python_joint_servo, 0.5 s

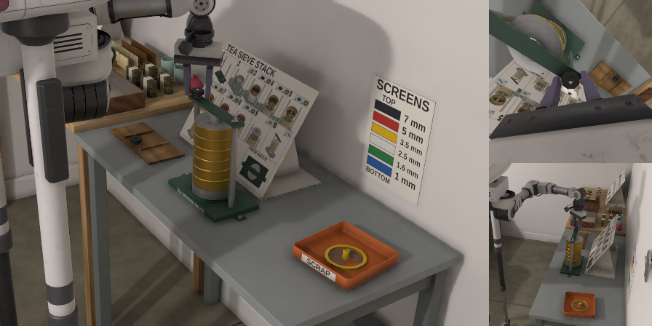R joints -82 93 81 112 83 97 102, 649 199 254, -1 0 -100, -73 68 0, 39. Torso joints 683. Base. Camera -330 -1236 959, 55 70 -46, 80 -60 5
arm.servo_j([-1.431, 1.629, 1.415, 1.952, 1.453, 1.696, 1.784])
arm.gripper.move(0.039)
torso.move(0.683)
base.move(0.000, 0.000, 0.000)

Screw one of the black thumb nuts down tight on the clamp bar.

arm.servo_j([-1.441, 1.676, 1.448, 1.954, 1.422, 1.643, 0.666])
